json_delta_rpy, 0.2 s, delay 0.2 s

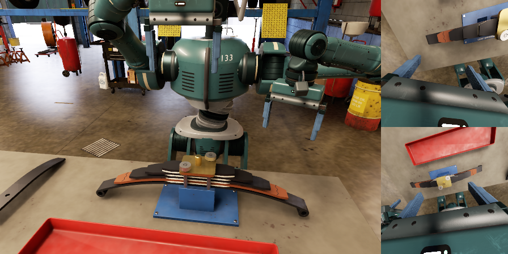R 465 -20 436, 0 0 -100, 0 -100 0, 110. L 338 234 254, -1 -2 -100, -42 -91 2, 110. Base. Camera 934 64 540, -88 -13 -45, -15 99 0

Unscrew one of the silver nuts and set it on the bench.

{"right": {"position": {"x": -0.2, "y": -0.1, "z": -3.1}, "rotation": {"roll": 0.0, "pitch": 0.0, "yaw": -1.8}}, "left": {"position": {"x": 0.1, "y": -0.1, "z": -1.4}, "rotation": {"roll": 0.0, "pitch": 0.0, "yaw": -0.8}}}
